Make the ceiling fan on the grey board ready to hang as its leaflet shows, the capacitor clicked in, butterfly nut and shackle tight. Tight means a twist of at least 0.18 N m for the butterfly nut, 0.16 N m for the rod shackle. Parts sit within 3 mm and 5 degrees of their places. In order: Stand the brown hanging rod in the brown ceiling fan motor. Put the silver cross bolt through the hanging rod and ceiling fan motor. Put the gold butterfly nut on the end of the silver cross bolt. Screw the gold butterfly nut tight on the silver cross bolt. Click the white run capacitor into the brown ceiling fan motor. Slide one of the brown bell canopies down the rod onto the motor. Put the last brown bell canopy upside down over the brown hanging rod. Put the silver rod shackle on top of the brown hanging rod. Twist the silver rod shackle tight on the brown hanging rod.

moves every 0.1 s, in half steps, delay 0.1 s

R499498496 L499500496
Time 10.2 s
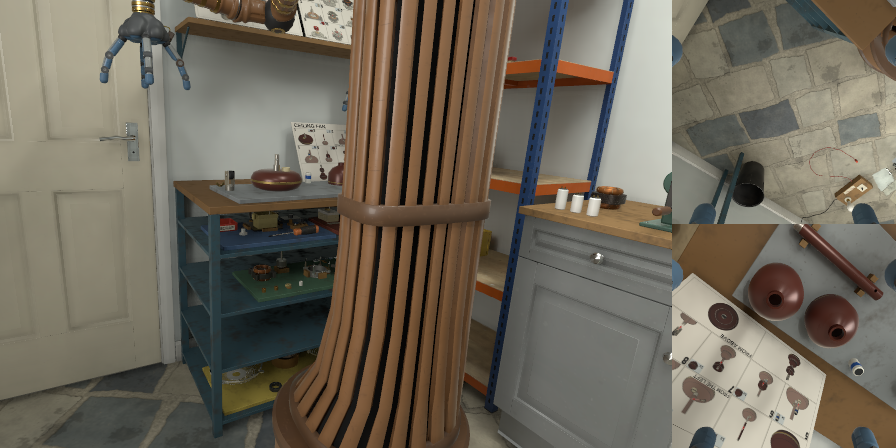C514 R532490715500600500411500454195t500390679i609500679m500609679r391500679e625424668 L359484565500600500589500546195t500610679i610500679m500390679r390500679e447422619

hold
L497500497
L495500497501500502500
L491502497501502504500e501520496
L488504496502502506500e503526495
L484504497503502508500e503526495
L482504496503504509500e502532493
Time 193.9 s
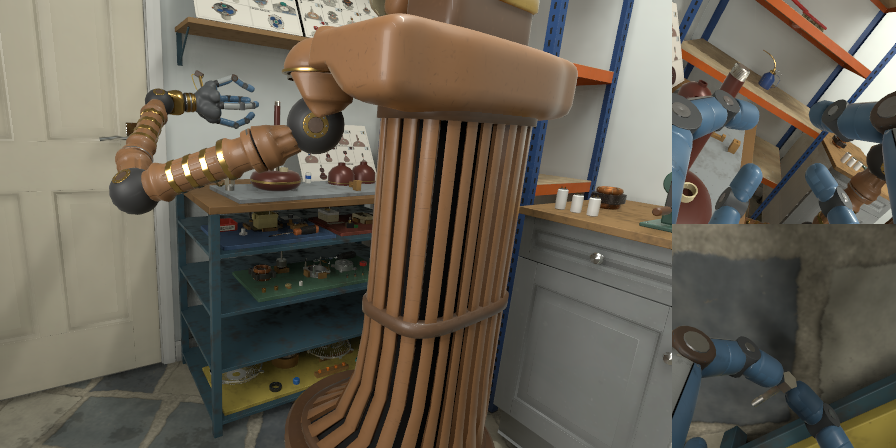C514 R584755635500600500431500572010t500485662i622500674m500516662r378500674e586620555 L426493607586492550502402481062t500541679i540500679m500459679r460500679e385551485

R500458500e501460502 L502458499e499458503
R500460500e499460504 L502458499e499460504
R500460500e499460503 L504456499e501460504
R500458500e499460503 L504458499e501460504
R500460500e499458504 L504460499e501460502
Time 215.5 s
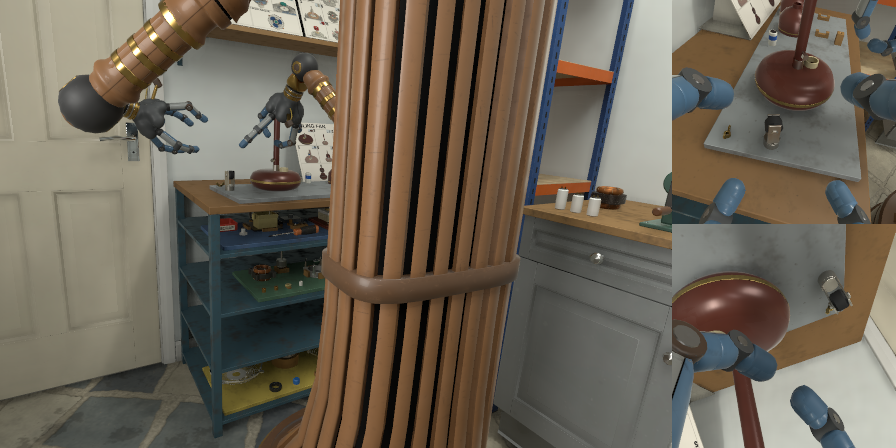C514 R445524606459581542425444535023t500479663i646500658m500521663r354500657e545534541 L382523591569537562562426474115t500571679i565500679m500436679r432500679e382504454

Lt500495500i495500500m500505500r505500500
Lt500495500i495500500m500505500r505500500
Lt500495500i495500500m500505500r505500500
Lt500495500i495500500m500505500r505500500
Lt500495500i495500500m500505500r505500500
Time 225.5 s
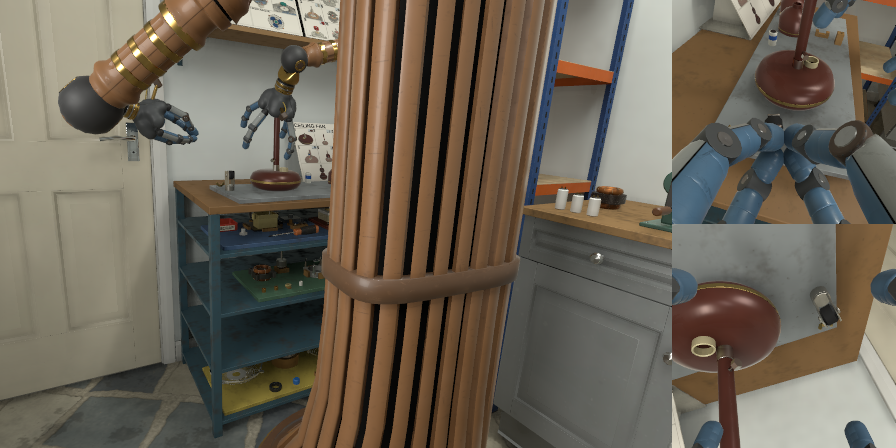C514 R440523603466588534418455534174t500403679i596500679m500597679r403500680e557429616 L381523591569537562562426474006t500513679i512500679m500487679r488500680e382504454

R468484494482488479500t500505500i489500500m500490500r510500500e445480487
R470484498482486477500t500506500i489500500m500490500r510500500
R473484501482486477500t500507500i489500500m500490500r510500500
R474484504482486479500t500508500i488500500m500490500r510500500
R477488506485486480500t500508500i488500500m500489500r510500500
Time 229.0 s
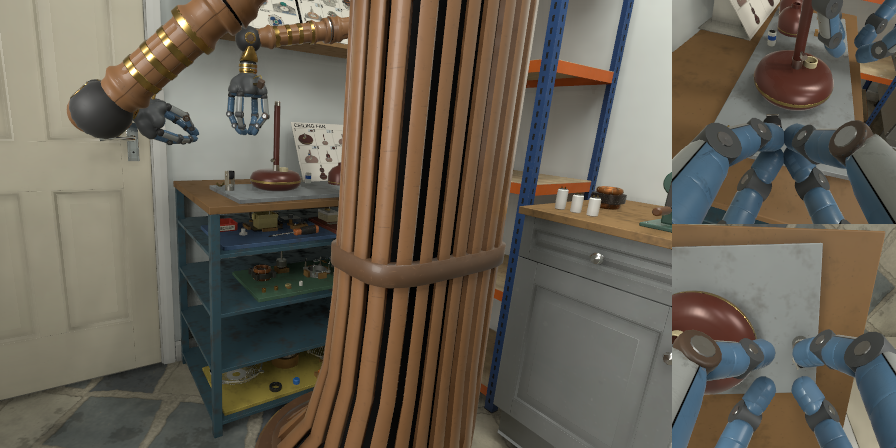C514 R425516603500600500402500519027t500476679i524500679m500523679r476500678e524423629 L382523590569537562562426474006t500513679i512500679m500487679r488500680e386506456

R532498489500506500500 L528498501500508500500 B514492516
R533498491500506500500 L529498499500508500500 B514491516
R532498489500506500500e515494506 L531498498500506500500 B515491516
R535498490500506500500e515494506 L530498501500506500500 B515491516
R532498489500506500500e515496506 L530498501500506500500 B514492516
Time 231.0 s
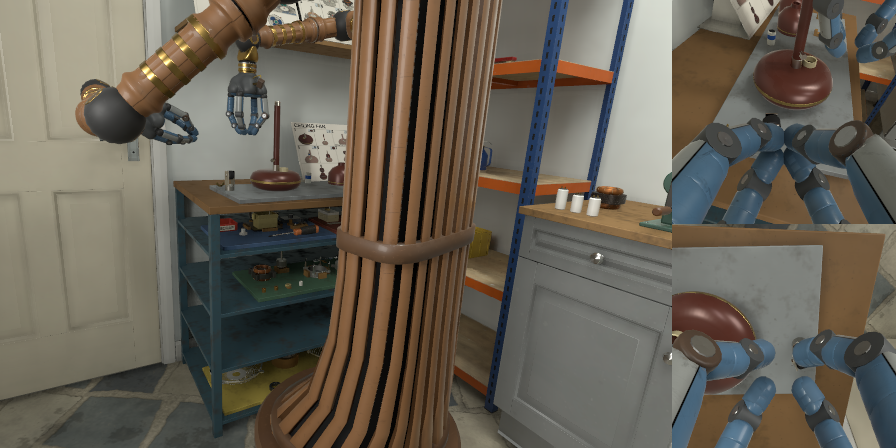C514 R425516602500600500402500519027t500476679i524500679m500523679r476500678e504418664 L382523590569537562562426475006t500513679i512500679m500487679r488500680e391509459

R511498496500502500500 L513498500 B504498504
R509498497 L508498499 B503499503
L504498501500502500500
hold
hold
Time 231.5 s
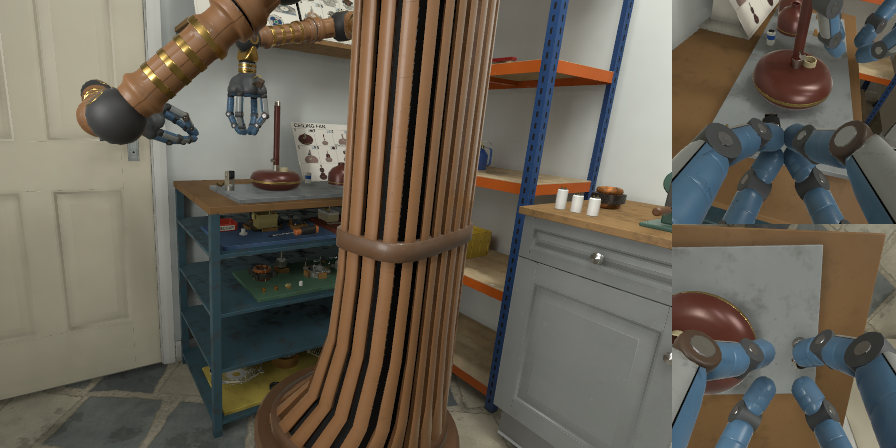C514 R425516602500600500402500519027t500476679i524500679m500523679r476500678e502417666 L382523590570537562562426474006t500513679i512500679m500487679r488500680e391509460

R503500501
R489506512
R477514525
R465524539499500498500
R456532551e486528496
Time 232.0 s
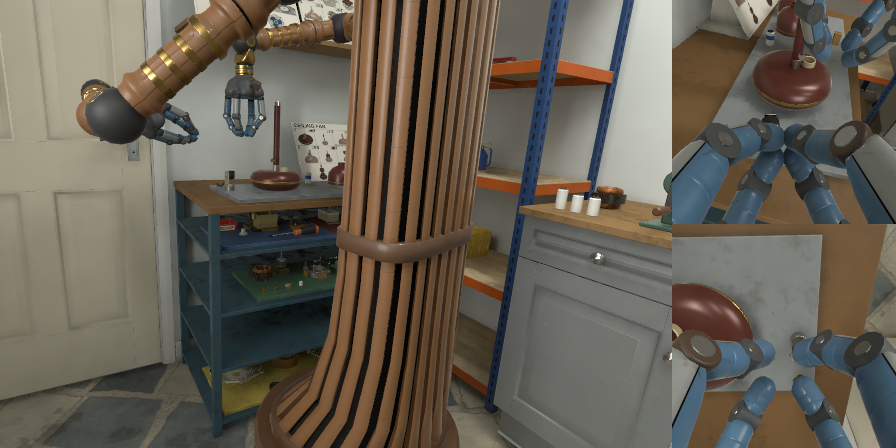C514 R421518606501600500402501519027t500476679i524500679m500523679r476500678e502419666 L382523590570537562562426474006t500513679i512500679m500487679r488500680e391509460

R446538558e475530489
R437540563e470538487
R432540569e470538485
R433540571e469540483
R444536559501500504500e473538484
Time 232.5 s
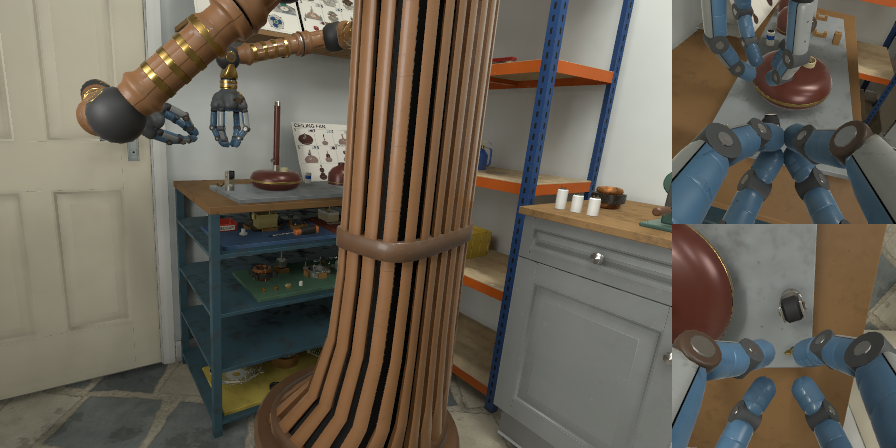C514 R404529623502600499402502519027t500476679i524500679m500523679r476500678e495428664 L382523590570537562562426474006t500513679i512500679m500487679r488500680e391509460

R458528544e473530484
R473528528e481526487 Le494502506
R486526515
R496514508
R501504504
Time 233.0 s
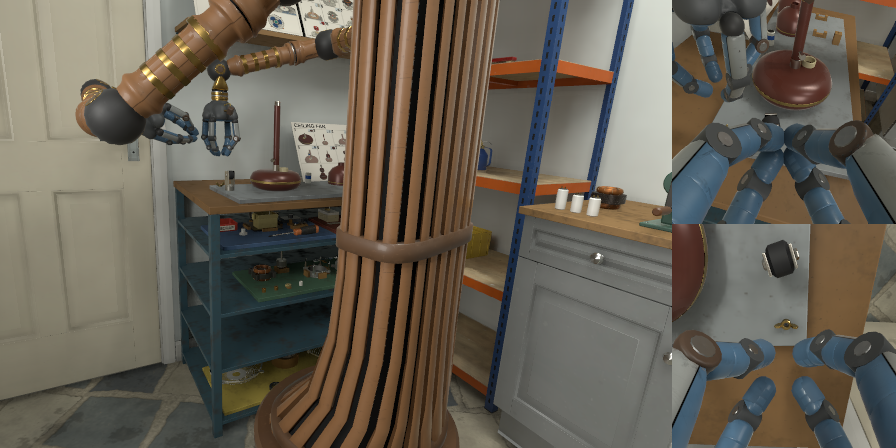C514 R394538632502600499402502519027t500476679i524500679m500523679r476500678e490436660 L382523590570537562562426474006t500513679i512500679m500487679r488500680e391509460

hold
R504498499501500502500
hold
R502500499
R502514499
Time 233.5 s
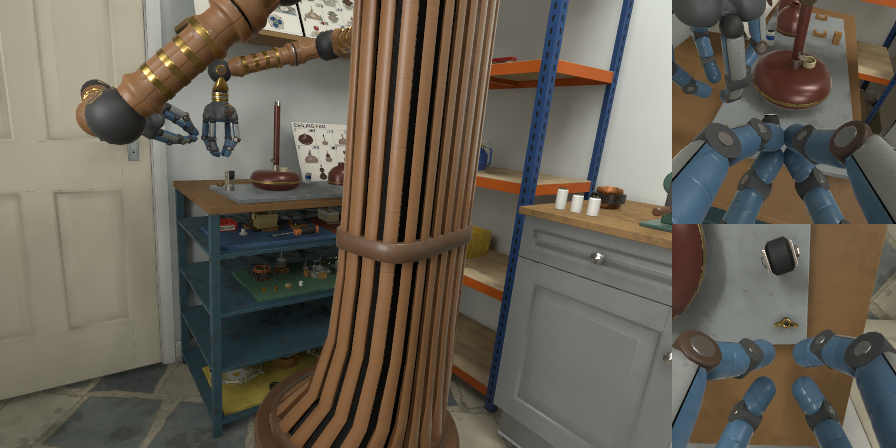C514 R394538633500600500402501519027t500476679i524500679m500523679r476500678e490436660 L382523590570537562562426474006t500513679i512500679m500487679r488500680e391509460

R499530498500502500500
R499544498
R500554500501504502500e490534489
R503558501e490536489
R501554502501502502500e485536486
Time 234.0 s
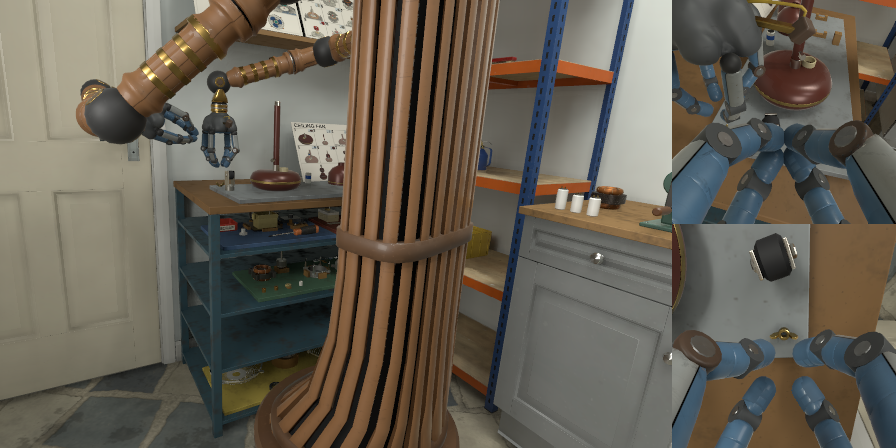C514 R393549633500600500402501521027t500476679i524500679m500523679r476500678e489442659 L382522590570537562562426474006t500513679i512500679m500487679r488500680e391509460

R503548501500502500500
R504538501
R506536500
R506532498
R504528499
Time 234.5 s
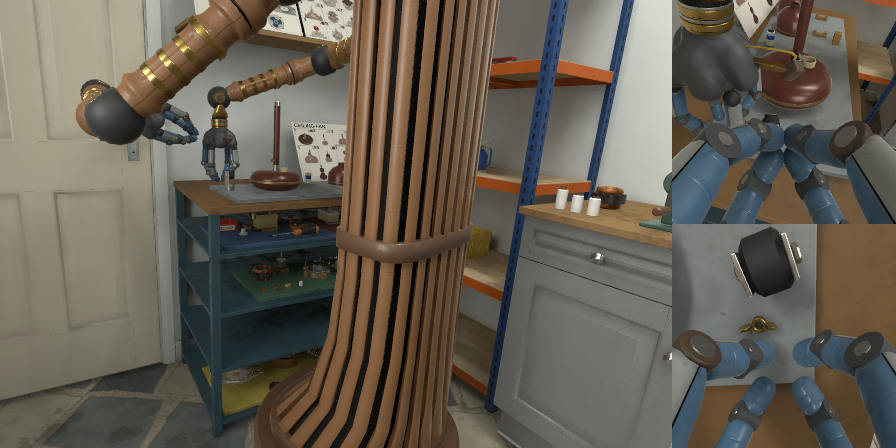C514 R394562633501600499402501522027t500476679i524500679m500523679r476500678e487450657 L382523590570537562562426474006t500513679i512500679m500487679r488500680e391509460

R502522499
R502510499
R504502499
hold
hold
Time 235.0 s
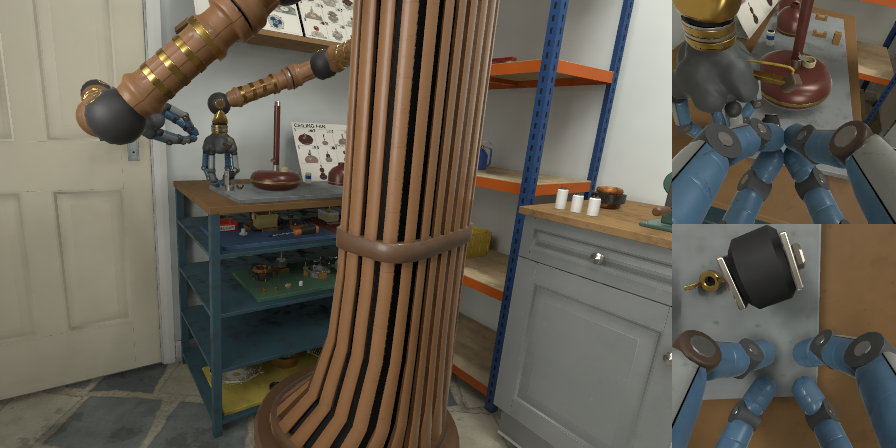C514 R394566633501600500402501522027t500476679i524500679m500523679r476500678e487454655 L382523590570537562562426474006t500513679i512500679m500487679r488500680e391509460

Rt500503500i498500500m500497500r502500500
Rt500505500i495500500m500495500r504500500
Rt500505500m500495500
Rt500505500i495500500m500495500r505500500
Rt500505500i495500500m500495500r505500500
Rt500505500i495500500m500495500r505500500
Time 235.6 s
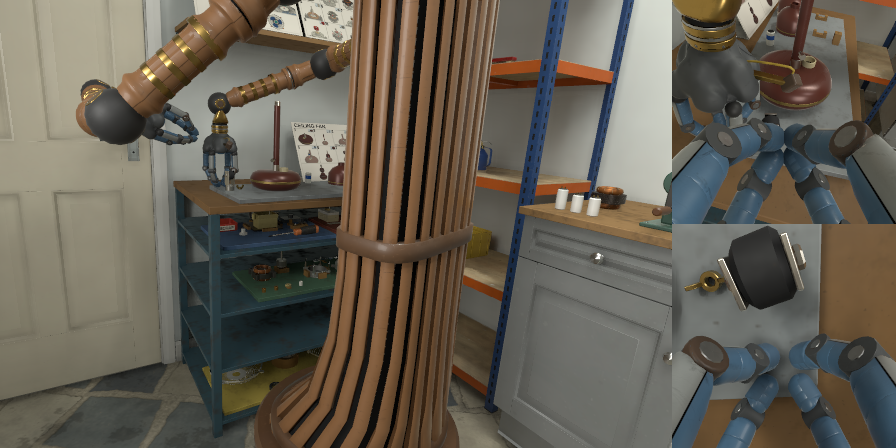C514 R394566633500600500402501522017t500482679i519500679m500518679r480500679e487454656 L382523590570537562562426474006t500513679i512500679m500487679r488500680e391509460

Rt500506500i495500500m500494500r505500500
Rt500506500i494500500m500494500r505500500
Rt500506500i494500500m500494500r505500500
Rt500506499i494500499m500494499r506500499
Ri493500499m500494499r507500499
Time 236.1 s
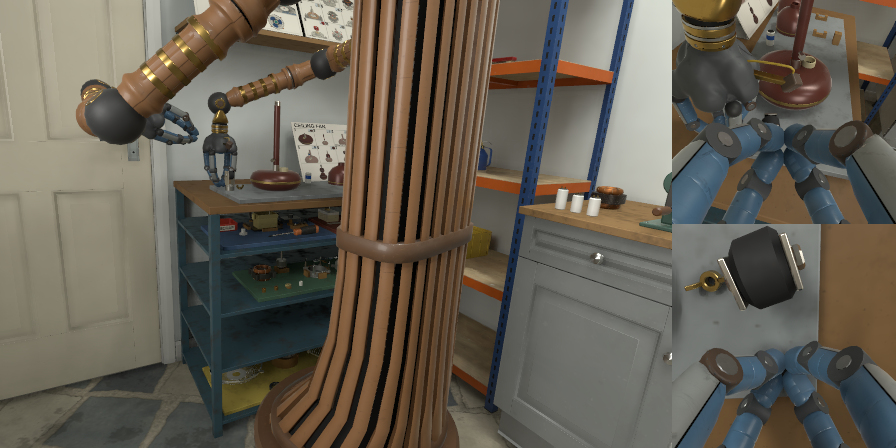C514 R394566633500600500402500522002t500489680i513500680m500512680r486500680e487454656 L382523590570537562562426474006t500513679i512500679m500487679r488500680e391509460

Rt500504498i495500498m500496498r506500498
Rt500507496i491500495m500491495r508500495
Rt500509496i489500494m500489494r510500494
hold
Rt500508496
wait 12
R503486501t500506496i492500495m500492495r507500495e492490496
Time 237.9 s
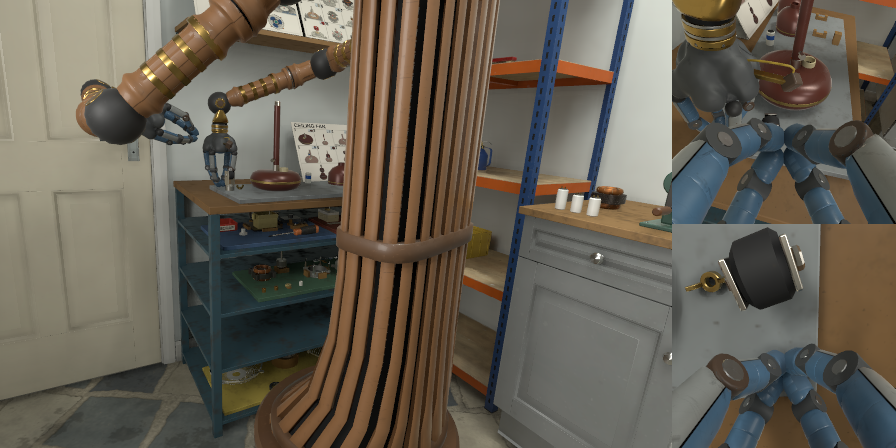C514 R394566633500600499402501522000t500491680i512500681m500510680r488500680e487454656 L382523590570537562562426474006t500513679i512500679m500487679r488500680e391509460

R500470500t500497498i500500497m500501497r500500497
R500456500t500488499i509499498m500510498r492500499
R504448501t500484501i511500499m500513499r489500500
R511442496t500489500i510500500e508468510
R519440494e508462512
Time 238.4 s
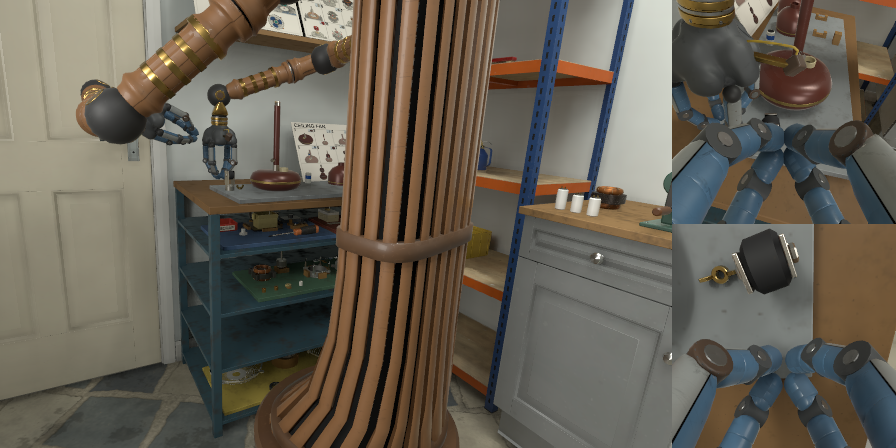C514 R393557633500600500402500522016t500481679i518500678m500517678r482500678e488448657 L382523590570537562562426474006t500513679i512500679m500487679r488500680e391509460

R535444486r498500500
R548450480
R554458478
R555466475e527474518
R547474478 Le496498508
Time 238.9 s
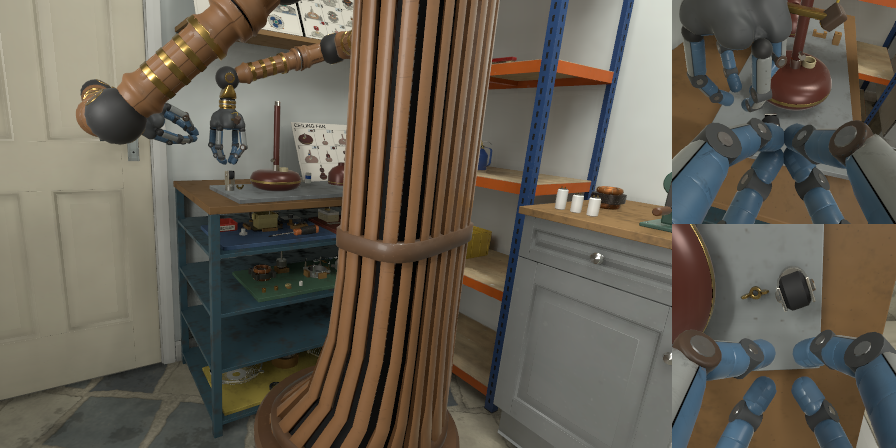C514 R403543628500600500402500522027t500476679i524500679m500524679r477500679e496438664 L382523590570536562562426474006t500513679i512500679m500487679r488500680e391509460

R540478482
R533482487
R528490489
R515492493
hold
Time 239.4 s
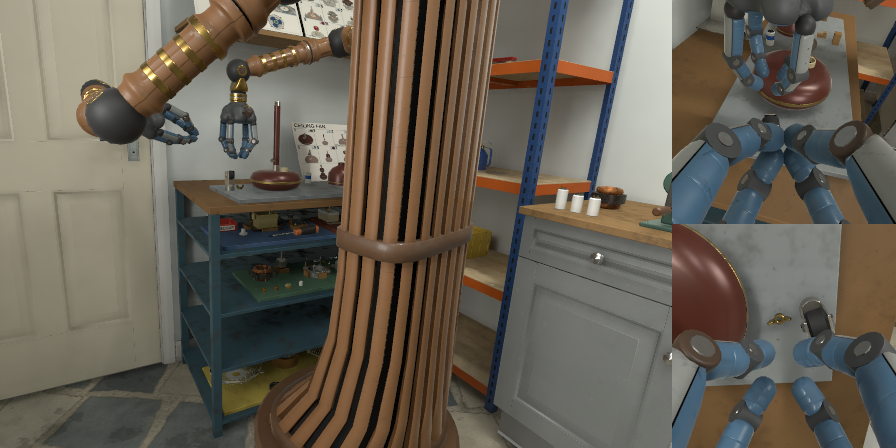C514 R413538624500600500402500522027t500476679i524500679m500524679r477500679e501432667 L382523590570537562562426474006t500513679i512500679m500487679r488500680e391509460

hold
R496500501503504501500t500497500i503500500m500503500r497500500
R493502504503508503500t500492500i508500500m500508500r491500500
R491502505503510503500t500487500i514500500m500514500r486500500
R491502505506510504500t500484500i517500500m500517500r483500500
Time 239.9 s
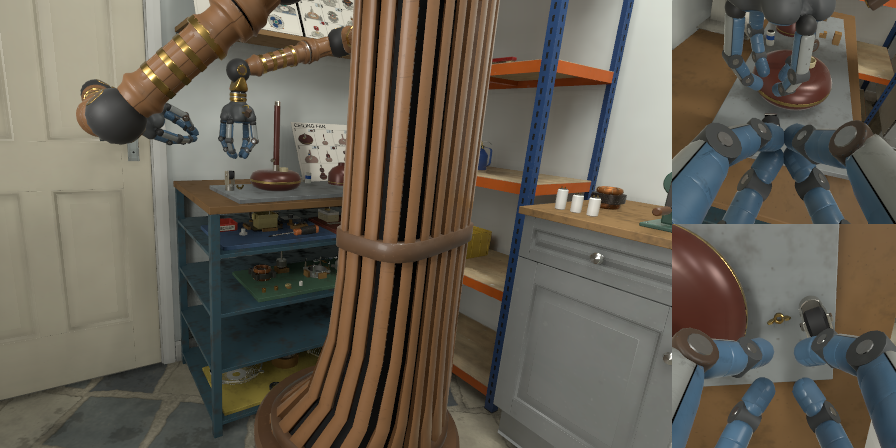C514 R412538624499600501403499525033t500473679i526500679m500526679r474500679e501432667 L382523590570537562562426474006t500513679i512500679m500487679r488500680e391509460

R491504505506510504500t500483500i518500500m500519500r482500500
R493504504503510503500t500482500i519500500m500519500r481500500
R491504505503508503500t500482500i519500500m500519500r481500500
R491502505506508504500t500482500i519500500m500518500r481500500
R491502505506510504500t500486500i515500500m500515500r485500500
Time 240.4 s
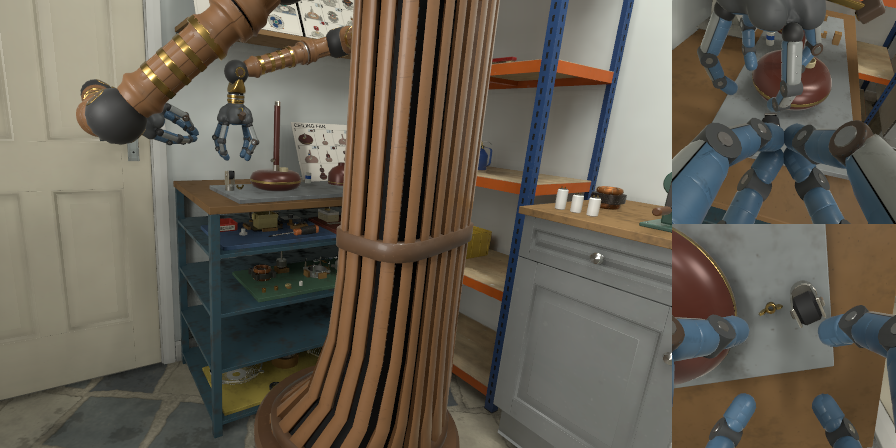C514 R409539625497600505406495534087t500446679i553500679m500553679r447500679e499432666 L382523590570537562562426474006t500513679i512500679m500487679r488500680e391509460

R491502505503510503500
R491504505503510503500
R491504505506510504500
R491506505506508504500
R493508504503506503500
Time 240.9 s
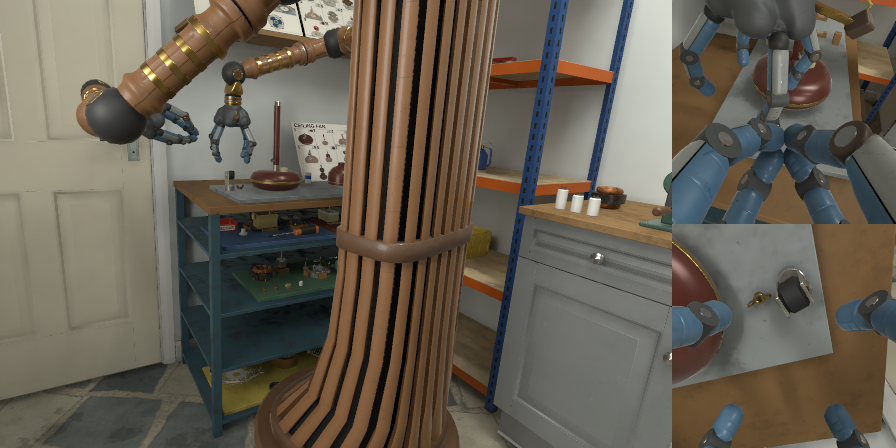C514 R405541627494599510410491542115t500432679i567500679m500567679r433500679e497433664 L382523590570537562562426474006t500513679i512500679m500487679r488500680e391509460

R497516503503504501500
R499524503503504501500e489514493
R500532500501502502500e492518494
R502538499e494526496
R502542499e491530492
